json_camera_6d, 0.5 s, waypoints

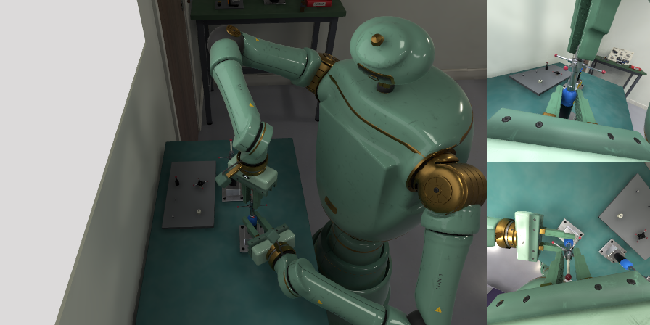R 20 95 934, 1 72 70, -80 -42 43, 20. L 22 150 991, -48 -53 69, 87 -35 34, 24. Base. Camera 895, -1 -71 -70
{"right": {"position": [0.020, 0.095, 0.934], "rotation": [-0.600, 0.561, -0.570, -0.800, -0.415, 0.433], "gripper": 0.020}, "left": {"position": [0.022, 0.150, 0.991], "rotation": [-0.059, -0.771, -0.634, 0.874, -0.346, 0.340], "gripper": 0.024}, "base": [0.000, 0.000, 0.000]}

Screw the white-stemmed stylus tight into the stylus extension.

{"right": {"position": [0.020, 0.095, 0.935], "rotation": [-0.506, 0.605, -0.615, -0.863, -0.348, 0.366], "gripper": 0.000}, "left": {"position": [0.021, 0.151, 0.991], "rotation": [-0.060, -0.772, -0.633, 0.874, -0.346, 0.340], "gripper": 0.000}, "base": [0.000, 0.000, 0.000]}
